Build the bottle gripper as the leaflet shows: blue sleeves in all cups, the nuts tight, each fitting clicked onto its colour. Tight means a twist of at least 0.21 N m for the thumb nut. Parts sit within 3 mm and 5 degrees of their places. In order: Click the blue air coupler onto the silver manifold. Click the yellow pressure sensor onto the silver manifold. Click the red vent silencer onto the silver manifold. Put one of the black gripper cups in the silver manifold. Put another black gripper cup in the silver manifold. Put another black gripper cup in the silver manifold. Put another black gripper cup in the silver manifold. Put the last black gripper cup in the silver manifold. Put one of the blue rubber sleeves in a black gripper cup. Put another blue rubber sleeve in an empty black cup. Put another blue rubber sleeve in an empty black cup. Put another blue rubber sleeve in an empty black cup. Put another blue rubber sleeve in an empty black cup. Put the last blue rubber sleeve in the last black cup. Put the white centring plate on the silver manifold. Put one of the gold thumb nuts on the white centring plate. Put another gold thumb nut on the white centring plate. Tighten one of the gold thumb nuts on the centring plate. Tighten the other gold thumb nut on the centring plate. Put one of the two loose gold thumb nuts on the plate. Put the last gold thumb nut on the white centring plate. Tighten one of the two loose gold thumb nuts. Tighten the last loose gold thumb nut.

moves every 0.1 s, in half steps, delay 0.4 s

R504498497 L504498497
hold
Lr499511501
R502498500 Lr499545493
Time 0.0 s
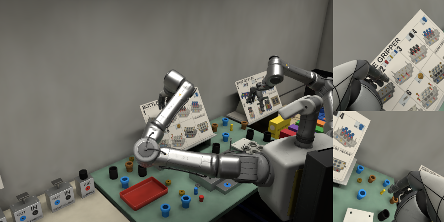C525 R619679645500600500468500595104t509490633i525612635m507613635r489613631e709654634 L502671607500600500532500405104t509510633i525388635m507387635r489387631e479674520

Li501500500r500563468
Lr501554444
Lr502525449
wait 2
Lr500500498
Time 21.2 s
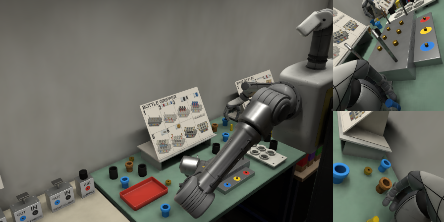C525 R606735717500600500400500508031t515527634i526574635m506574635r489543571e683656653 L533749557500600500475500403011t516465634i526438635m507437635r489456571e520671450

L511458490t500494498r500500497
L522450485500502500500t500493498i499503499r500499497
L543450477500504500500
L557454475500510500500t500492498m500504498r500499497
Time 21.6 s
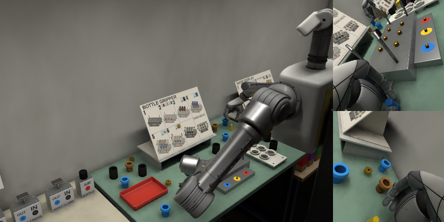C525 R606735717500600500400500508031t515527634i526574635m506574635r489543571e683656653 L533746557500600500475500403009t516463634i526439635m507437635r489456567e519670450

L558464481500520500500t500490498i499504499m500505498r500499497
L553474488500532500500t500489497i499505498
R500498498 L548480497500536498500t500489497r500499498
L547484501498538498500t500490496m499506497r500499498
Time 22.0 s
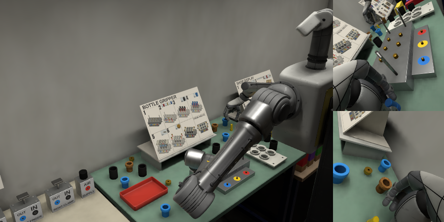C525 R606735717500600500400500508031t515527634i526574635m506574635r489543571e683656653 L541736553500600501472501404009t516464633i525438635m507437635r489455564e520667445

L549484505498538498500t500490497
L550486509500538498500t500490497
L549490515500538498500t500490497
L548494523500536500500t500490497m500505498
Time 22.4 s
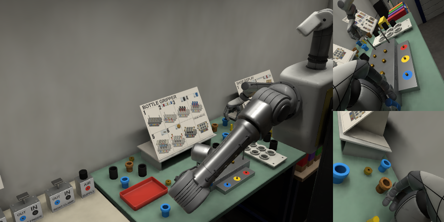C525 R606734717500600500400500508031t515527634i526574635m506574635r489543571e683656653 L552731552500600500449500414009t516463634i525438635m507437635r489454561e513663450

L554500538500524500500t500490497
L560508550500514498500t500490497
L547520546t499492497i500503499m500504498
L529528534t499490497i500504499m500505498
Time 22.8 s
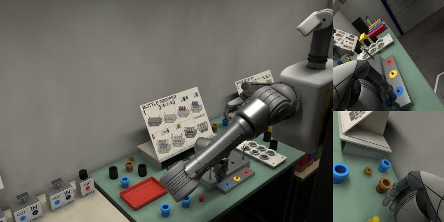C525 R606734717500600500400500508031t515527634i526574635m506574635r489543571e683656653 L562729556500600500427500431009t516463634i525439635m506438635r489454560e508663462

L515520516t499490497
L505506503t499490497
Lt499492498
Lt499494498i499503499m500504498
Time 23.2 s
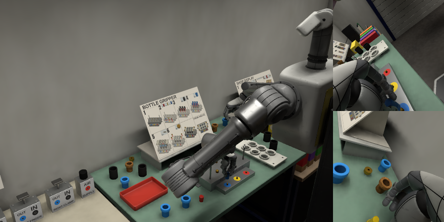C525 R606735717500600500400500508031t515527634i526574635m506574635r489543571e683656653 L572734565500600499423500436009t516463633i526438635m506437635r489454560e511672474

Lt499494498
Lt499493498
R499510496 L500506498t499488497i499504499m500506498r500500501
R499534494 L499518496t500486496i499506498m500507497
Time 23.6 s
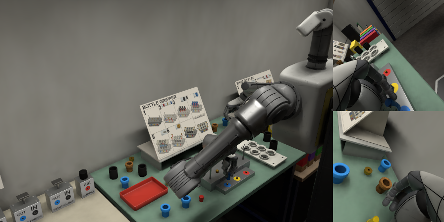C525 R606734717500600500400500508031t515527634i526574635m506574635r489543571e683656653 L572734566500600500423500436009t516463634i526439635m507437635r489454560e512673475

R499552492 L499524496t500486496
R499556494 L500520498t499486496i499507498m499508497
R499546494 L500514498t499486496r500500499
R499532496 L502514498t499486495m499509496
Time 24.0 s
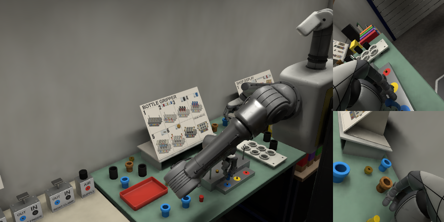C525 R606738717500600500400500508031t515527634i526574635m506574635r489543571e681658652 L572736566500600500423500436008t516463634i526439635m507437635r489454561e512674475

R500516498 L502514498t499487495m500508496
R502504498 L502514498t499487496i498506498
L500514498t499488496
R501498496 L502514498t499487496
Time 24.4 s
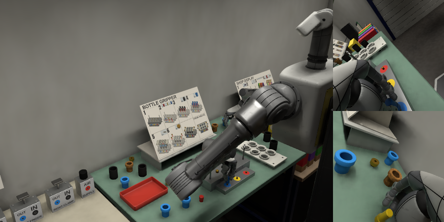C525 R606749717500600500400500508031t515527634i526574635m506574635r489543571e673662650 L572740566500600500423500436008t516462634i526439635m506438635r489454560e513675475

L502514498t499486496
L500518498t500483495i499506498
L500520498t500481493i498507497m499508496
Lt502478492i498509496m499509496
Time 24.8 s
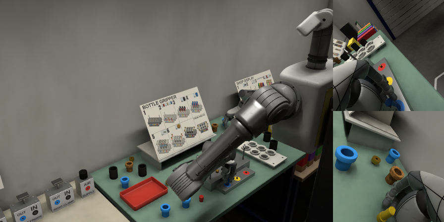C525 R606750717500600500400500508031t515527634i526574635m506574635r489543571e672662650 L572743566500600500423500436008t516463634i526440635m507438635r489454560e514676475

L500512498t502478492
L500502498t502478493
L500494498t502479493
L502492500t502479492
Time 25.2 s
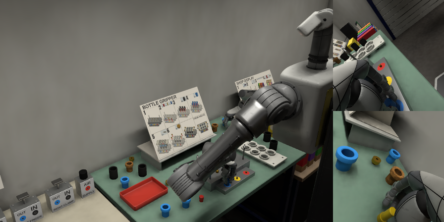C525 R606750716500600500400500508031t515527634i526574635m506574635r489543571e672662650 L572744566500600500423501436007t516463634i525441634m506439634r489454560e515676475

L502490500t502479492m500510496
Lt502479493
Lt502480493
Lt502480493
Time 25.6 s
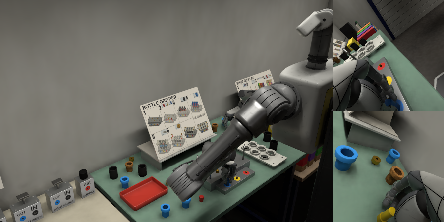C525 R606750717500600500400500508031t515527634i526574635m506574635r489543571e672662650 L572743566500600500423500436007t516463634i526440635m506439634r489454560e514676475

Lt502481494i498509497m500509496
Lt502483494i498508497m500508496
Lt502483494
R503496493 Lt502485494i498507497m499507496
Lt502486495
Lt502486496i498506498
Lt502483494i498507497m500507496
Lt502481494i498508497m500508496
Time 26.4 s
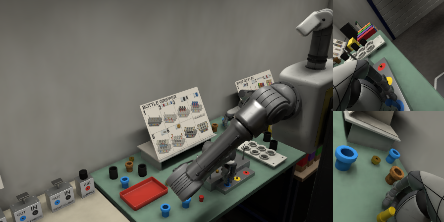C525 R606750717500600500400500508031t515527634i526574635m506574635r489543571e673662650 L572743566500600500423500436008t516463634i526440635m507439635r489454560e514676475

Rt500502500i500499500m500499500 Lt502486495i499506497m500506497
Rt501505500i500495500m500495500 L500496500t500495499i500502499m500502499
L502498500500502500500t500501500i500499500m499500500
Rt501504500i500495500m500495500 L502498498500504500500t500501500m500499500
Rt501503500i500495500m500495500 L500498498i500499500m500499500
Rt500503500i500495500m500495500 L500498498500502500500t500500499i500498500m500498500
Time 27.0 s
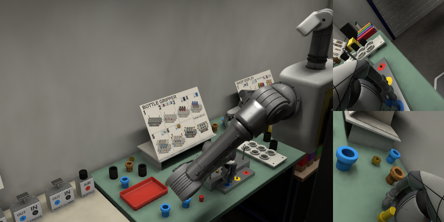C525 R606750716500600500400500508030t515528634i526574635m506574635r489543571e673662650 L572743566501600500423500436008t516464634i525440635m506439635r489454560e514676475

Rt501503500i500495500m500495500 L500496498500504500500t500502500i500496500m500497500
Rt501504500i500495500m500495500 L500478498t499506499i500491500m500492500r500501503
Ri500496500 L499460492500500500500t499509500i500489501m500489501r500501506
Rt501504500 L494446473500496500500t499508500i500489501m501489501r500501506
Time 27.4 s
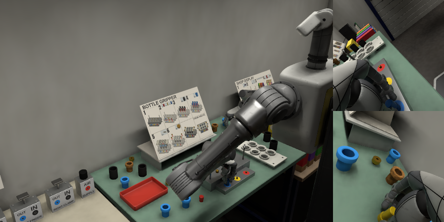C525 R606750716500600500400500508018t516533634i526567635m506567635r489543571e673662650 L572743566501600500422500437012t516466634i525438635m506438635r489454560e513675476

R499494496t500501500e493492505 L484444450500494500500t499504500m501493500r500501506
R501482494t500505498i499497499m500497498r500500499e503488508 L467458430500494500500i500497500r500501505
R501466492500498500500t501509497i499495498m500495497r500500497e517488506 L446478419500494500500r500501505
R498458476500492500500t501510497e537488505 L428496426500494500500
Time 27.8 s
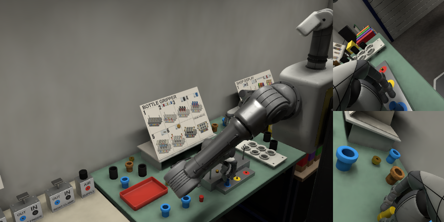C525 R606750716500600500400500508010t516536634i526562636m506562636r489543571e673662650 L572737565501600500422501438028t515473634i525428635m506428635r489455564e511672474

R494452456500488502500t501510497m500494498r500500497 L415508442498494500500
R492446434500488502500t500509498r500500497 L406516463498494500500
R490442417498488500500t501510497i499495498m500493497r500500497 L406518482500494500500
R488444405498486500500t501512496i499494498r500500497 L422520495500494500500
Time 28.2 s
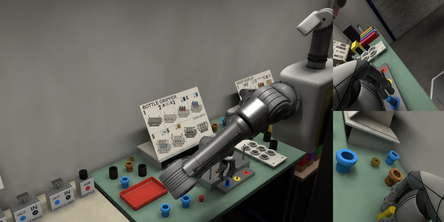C525 R606745715500600500400500507008t516538634i525561635m506562635r489543569e679659651 L563730551500600501425501434035t514475634i525424636m507423635r489456570e506658457

R488446403498486500500t501513496m499492496r500501497 L442518505498494502500
R487450401498486500500t501512496r500501497 L468510505
R487454397498486500500t501512496r500501497
R488458395498486500500t500512496m500492496r500501498
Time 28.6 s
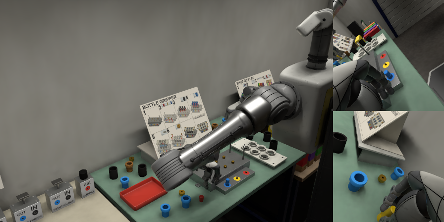C525 R604734701501600501400501498007t517538634i526561635m507562636r489543565e695656650 L543733544501600501428501431036t514475634i525424636m507423635r489456571e501644453

R486462395498486500500t500511496
R486466395498488500500t500511496r500502499
R484470395498488500500t500511496
R486474393498486500500t500511497
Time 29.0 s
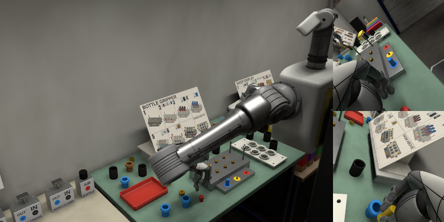C525 R601724679501600501401501487006t517539634i526561635m506562635r489545562e704653649 L537735545500600500429500430036t514475634i525424636m507423635r489456571e500644454

R486480391498486500500t500511497
R486484391498486500500t500511497
R486486391498486500500t500512496
R486492391498488500500t500512496
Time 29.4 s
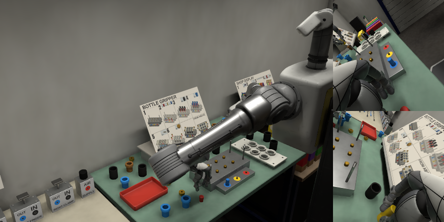C525 R597717657500600501402501478006t517539633i526560635m507562635r489547560e707654647 L538735545500600500429500429036t514475634i525424636m507423635r489456571e500644454

R486498391498488500500t500512496
R486502391498486500500t500511496
R486508391498486500500t500511496
R486514393498486500500t500511496
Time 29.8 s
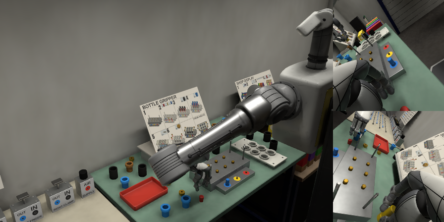C525 R594714633500600501405501468006t517539634i526560635m507562635r489547560e704661644 L537735545500600500429500429036t514475634i525424636m507423635r489456571e500644454

R486520393498486500500t500511497
R486530395500488500500t500509497i499495498m500493496
R489538400500488500500t500507498i499496499m500494497
R490548408500486502500t500507498
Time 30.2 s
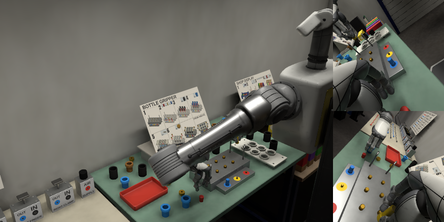C525 R591715610500600500409500459006t517539633i526560635m507562635r489547560e697671639 L537735545500600500429500430036t514475634i525424636m507423635r489456571e500644454

R492558420500486502500t500508498i499497499
R494558444500488500500t500509498
R497550468498488500500t500510497i499496498m499493496
R502530486t500512496i498495498m499492496
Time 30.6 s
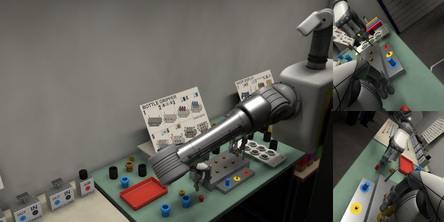C525 R588723588500600500413500451007t517538634i526560635m507562635r489547560e690683629 L537735545500600500429500430036t514475634i525424636m507423635r489456571e500644454

Rt500512496
R504500501t500512496
Rt500509497
Rt499507498i500496499m500494497
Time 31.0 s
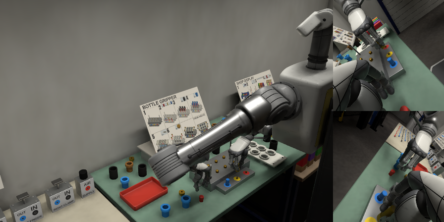C525 R586734578501600500418500443007t517538634i526560635m507562635r489547560e687688624 L537735545500600500429500430036t514475634i525424636m507423635r489456571e500644454

Rt499507498
R502498502t499507498
R503500504t499508498 L504498499
Rt499508498 L506498499
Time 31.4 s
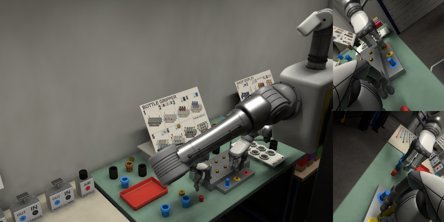C525 R586735578500600500418500443007t517538634i525561635m506562635r489547560e687688624 L537735545500600500429500430036t514475634i525424636m507423635r489456571e500644454

Rt499508498
Rt499508498
Rt499508498
R504504501500500502500t499508497 L502508500
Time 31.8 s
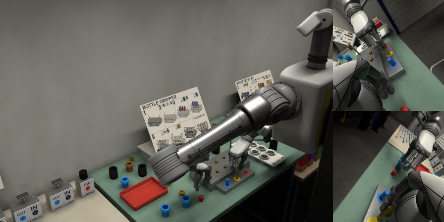C525 R586735578500600500418500443007t516538634i526560635m506562635r489547560e687687624 L538735545500600500429500429036t514475634i525424636m507423635r489456571e500644454

R506514501499500506500t499508497i499497499 L504530497
R508522501495500509500t499508497 L506548497
R506520501497500507500t499508498 L506554497
R504516499t499508498 L504550497
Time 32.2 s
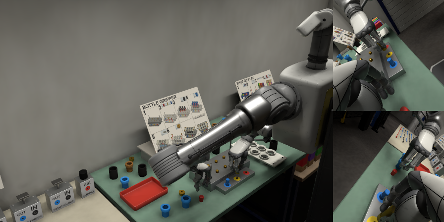C525 R586735578500600500418500443007t516538634i526560635m506562635r489547560e688688624 L538735545500600500429500429036t514475634i525424636m507423635r489456571e500644454

R502514498t499508498 L502536498
R502514498t499508498 L502520500
R502514500t499508498 L502508500
R504516499t499508498
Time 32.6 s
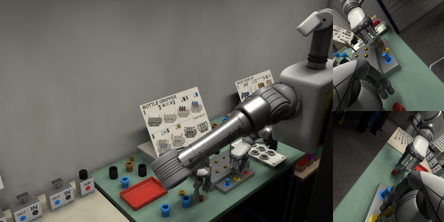C525 R587739579496600498418495443007t517538634i526560635m506562635r489547560e691688622 L538746544500600500429500430036t514475634i525424636m507423635r489456571e503651456

R504516499t499508498 L504498499
R502514500t499508497
R502514500t499510497i499496499m500493497
R504516501t500511496
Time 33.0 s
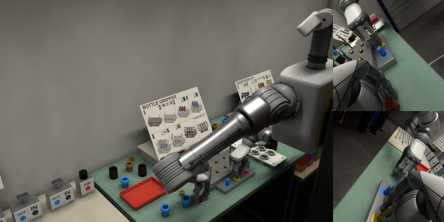C525 R587743578496600498418495443007t516538634i526560635m506562635r489547560e691689621 L538750544500600500429500430036t514475634i525424636m507423635r489456571e503653457

R504516501t500513496i499496498m500493497
R504512499t500513496
R504502499t501513496i499495498
R504496499t501513496
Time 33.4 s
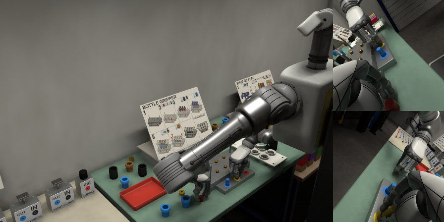C525 R587744578495600498418495443007t516538634i526560635m507561635r489547560e691689621 L538750544500600500429500430036t514475634i525424636m507423635r489456571e503653457

R502490500t501513496
R502488500t501513496
Rt501513496
Rt501513496
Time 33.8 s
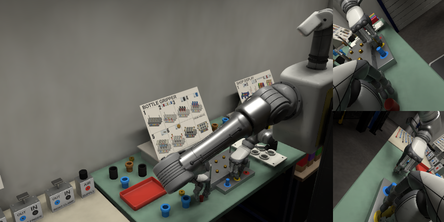C525 R587744578495600498418495443007t516538634i526560635m507561635r489547560e691689621 L538750544500600500429500430036t514475634i525424636m507423635r489456571e503653457

Rt501513496
Rt501513496
R502492500t501508498i499496499m500495498 Lt500498500i500504499m500502500
R502496500t500501500i500499500m500499500 Lt501496500i500506499m500505500
R502498500500502500500t500499500i500501500m500501500 Li500505500
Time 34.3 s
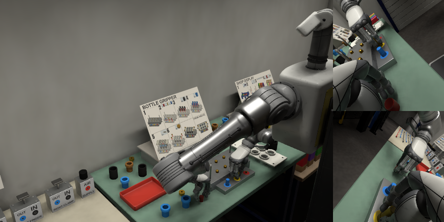C525 R587744578496600498418495443007t516538634i526560635m507562635r489547560e691689621 L538750544500600500429500430036t514475634i525424636m507423635r489456571e503653457

R502498500500504500500 Lt501496500i500503500m500505500
Ri500501500m500502500 Li500504500m500505500
R504500499500502500500t500500499i500502500m500502500 Lt500497500i500504500m500505500
R504492499500504500500t500497499i500504500m500505500 Lt500497500i500504500m500505500
R502472500t499492500i500509500m500508500r500498504 Lt501497500i500504500m500505500
R500448502502498500500t498489500i500512500m500511500r500497507 Lt501497500i500504500m500505500
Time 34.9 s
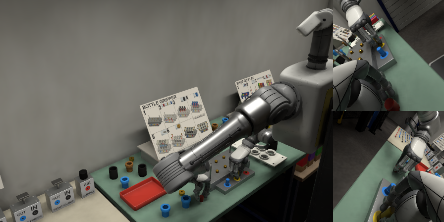C525 R587743578495600498417495445010t516536634i526561635m507563636r489547560e692689620 L538750544500600500429500430025t515471634i525430635m507429635r489456571e503653457

R495428509502494502500t498489500i500513500m500511500r500497507 Lt500501500i500504500m499500500
R483422521502492502500t498489500i500512500m500511500r500499506 L502494500t500499500i500501500m500501500
R464432546504490501500t498489500i500512500m500511500r500500504 L502482500t500494498i500501499m500503498r500500499
R454452570506488501500m500509500r500500503 L504466499t501489498i499502499m500505498r500500497
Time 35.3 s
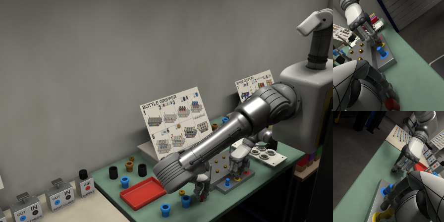C525 R587740578495600498416495446021t515531634i526568635m507569636r489545563e692688621 L538750544500600500429500430017t515468634i525435635m507435636r489456571e503653457

R452472586506486501500t499496500 L510452501t501492498m500504498
R455490594504486501500e460442558 L527444504t501492498i499503499m500504498r500500497
R462500599505486503500e469446549 L554440510t500492498i499504499m500505498r500500497
R473506601505488503500 L575442517t500491498r500500497
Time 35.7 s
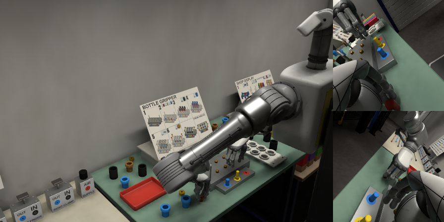C525 R581725586494600501420496440050t513517634i526583635m507583636r489543570e683680634 L538748544500600500429500429016t516468634i526436635m507436635r489456571e503651456

R481512604507488503500 L589452525t501490497i500505498m499506498r500500497
R487516603507488503500 L594464533t501489497r500499497
R493518604507488503500 L595472542t501489497r500499497
R501520603505486503500 L594480549t500493498i499503499m500504498r500499497
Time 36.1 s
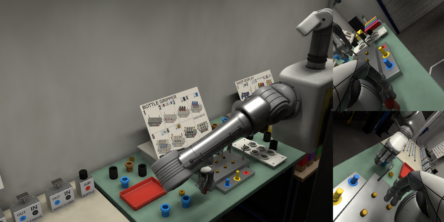C525 R571723606492600504427497432056t513515634i526586635m507587636r489543571e676668645 L546736546500600500429500429015t516467634i525436635m507436635r489456567e504651454

R511524600505486503500 L591486553t500493498r500499497
R515524591507488505500 L587492558502498500500t500493498e551584571
R517522570507488505500 L584496564t500492498r500499499e554578579
R517518546505488503500 L581500567t500492498e552566589
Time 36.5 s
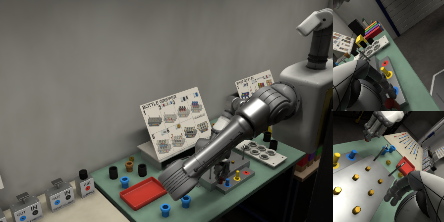C525 R568727629490599507434499425056t513515634i526586635m507587636r489543571e673659652 L566729554500600500429499429014t516467634i526436635m506436635r489455563e511667462

R509508521 L575502572t500491498e549552596
L568508575t500490497i499504499m500505498e548544594
L560516578t500488497i499505499m500506498e548534590
L549524570t500489497e543524574
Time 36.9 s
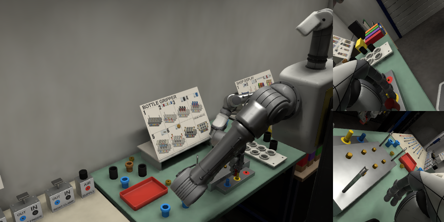C525 R571733647485599509441499419056t513515634i526586635m507587636r489543571e673656653 L584728568500600500430500429015t516467634i525436635m506436635r489454560e522684479

L532530552t500489497e532516550
L517528532t500489497e520510527
L506516511t500489497e510504511
Lt500489497e502500502
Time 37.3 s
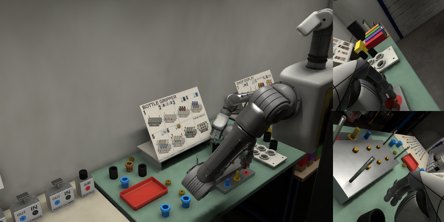C525 R572733649485598509443499418056t513515634i526586635m507587636r489543571e673656653 L598731584500600500430499429014t516467634i525436635m507436635r489454560e532692498

Lt500489497
Lt500489497
L500498498t500489497
Lt500489497
